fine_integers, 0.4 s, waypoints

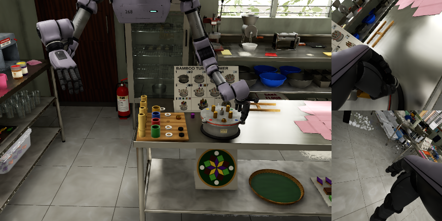R 481 -310 414, 0 0 -100, 82 57 0, 96, tips 15 -12 123, 26 105 124, 5 106 125, -16 106 122, -40 102 103. L 281 508 118, 1 -1 -100, 82 -57 1, 25, tips 15 -27 124, 22 -66 125, 5 -67 125, -11 -40 66, -27 -37 59. Base. Camera 1581 -103 806, -90 13 -43, 14 99 0
48119,-31049,41366,-14541,-27834,-17,9600,1504,-1202,12307,2592,10545,12443,500,10623,12530,-1610,10621,12173,-3973,10204,10318,28115,50791,11776,27768,14485,25,2468,1546,-2653,12439,2216,-6586,12484,500,-6655,12460,-1134,-4034,6561,-2701,-3743,5919,0,0,0

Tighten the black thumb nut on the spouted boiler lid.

48079,-31024,41341,-14543,-27832,-20,9600,1500,-1194,12310,2591,10539,12445,500,10618,12531,-1610,10615,12175,-3972,10200,10320,27957,50810,11713,31326,1586,41,745,1692,-4701,11779,2114,-5847,12235,500,-5985,12196,-1137,-4038,6128,-2702,-3744,5589,4,-2,1
